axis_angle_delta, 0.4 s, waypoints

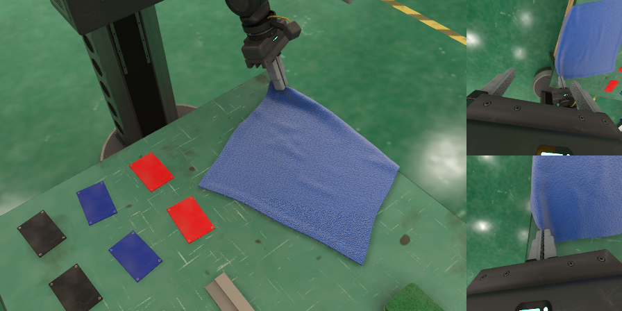R 491 109 40, 32 13 -94, 37 -93 0, 3. L 593 222 272, 0 0 -100, 0 -100 0, 110. Camera 1041 -383 687, -54 35 -77, 60 80 -5

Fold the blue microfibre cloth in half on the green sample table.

right position: 0.1 -0.3 0.6; rotation: -0.06 1.00 0.00 0.6; gripper: 0.0
left position: 0.0 0.0 0.0
